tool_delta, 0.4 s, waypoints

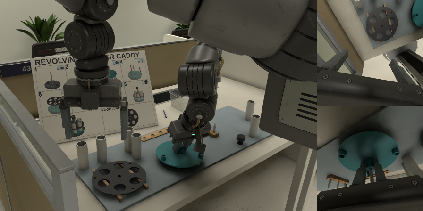R 78 464 764, -19 88 43, -92 0 -40, 21. L -130 313 567, 0 100 0, 100 0 0, 110. Base. Camera 1268, 1 39 92, 100 -3 0

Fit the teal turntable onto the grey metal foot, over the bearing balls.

R502500502500500500515 L500500500 B500500500
